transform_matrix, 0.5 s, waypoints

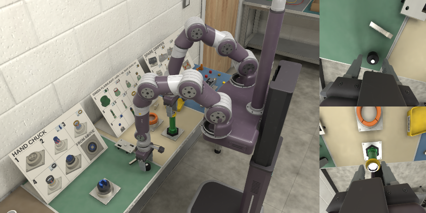R 367 10 165, -2 0 -100, 0 -100 0, 50. L 371 296 37, -1 0 -100, 0 -100 0, 60. Base. Camera -197 1077 1221, 39 -66 -64, -88 -48 -5
right matrix: 1.000 -0.002 -0.015 0.367 -0.002 -1.000 -0.002 0.010 -0.015 0.002 -1.000 0.165; gripper: 0.050
left matrix: 1.000 0.001 -0.012 0.371 0.001 -1.000 -0.002 0.296 -0.012 0.002 -1.000 0.037; gripper: 0.060
base: 0.000 0.000 0.000

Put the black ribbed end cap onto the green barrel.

left matrix: 1.000 0.000 -0.003 0.371 0.000 -1.000 -0.008 0.296 -0.003 0.008 -1.000 0.016; gripper: 0.030
